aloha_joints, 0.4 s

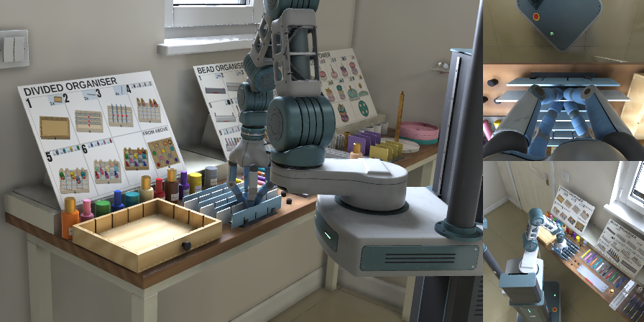R joints 6 69 11 143 0 26 -75, 286 -251 47, 0 0 -100, 100 -1 0, 8, tips 0 -13 158, 13 0 158, 0 13 158, -13 0 158. Torso joints 589. Base. Camera 512 1222 589, -13 -95 -29, -99 12 5
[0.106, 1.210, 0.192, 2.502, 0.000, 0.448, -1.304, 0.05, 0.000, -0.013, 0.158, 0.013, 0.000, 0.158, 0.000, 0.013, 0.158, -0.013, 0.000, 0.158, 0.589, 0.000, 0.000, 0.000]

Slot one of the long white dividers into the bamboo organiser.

[-0.055, 1.351, 0.055, 2.392, 0.001, 0.696, -1.286, 0.00, 0.000, -0.005, 0.153, 0.000, 0.000, 0.150, 0.000, 0.001, 0.150, 0.000, 0.000, 0.150, 0.588, 0.000, 0.000, 0.000]
